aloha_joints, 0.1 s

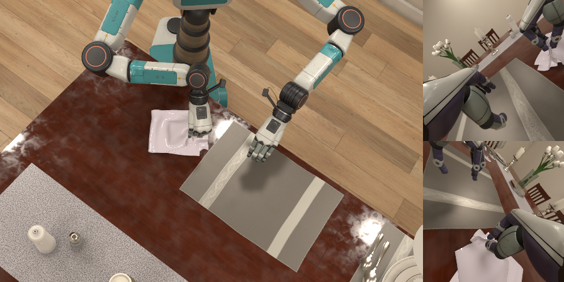R joints 67 37 -72 116 33 -89 67, 531 -74 69, 1 -6 -100, 100 6 0, 0, tips 16 39 123, 21 53 120, 3 48 123, -12 48 120, -28 61 108. L joints 81 49 -88 99 67 -31 15, 616 101 82, 19 -17 -97, -71 66 -25, 60, tips 15 -10 122, 21 -85 123, 4 -85 123, -12 -86 120, -28 -87 105. Torso joints 320. Camera 1191 -332 1557, -38 18 -91, 17 98 12
[1.415, 0.856, -1.536, 1.725, 1.162, -0.545, 0.255, 0.64, 0.015, -0.010, 0.122, 0.021, -0.085, 0.123, 0.004, -0.085, 0.123, -0.012, -0.086, 0.120, -0.028, -0.087, 0.105, 1.168, 0.643, -1.260, 2.031, 0.574, -1.547, 1.171, 0.00, 0.016, 0.039, 0.123, 0.021, 0.053, 0.120, 0.003, 0.048, 0.123, -0.012, 0.048, 0.120, -0.028, 0.061, 0.108, 0.320]

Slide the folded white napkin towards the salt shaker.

[1.415, 0.856, -1.536, 1.726, 1.160, -0.546, 0.257, 0.65, 0.015, -0.010, 0.122, 0.021, -0.085, 0.123, 0.004, -0.085, 0.123, -0.012, -0.087, 0.120, -0.028, -0.087, 0.105, 1.184, 0.706, -1.191, 2.087, 0.652, -1.563, 1.174, 0.00, 0.016, 0.052, 0.117, 0.020, 0.047, 0.118, 0.004, 0.044, 0.121, -0.012, 0.048, 0.120, -0.028, 0.061, 0.108, 0.320]
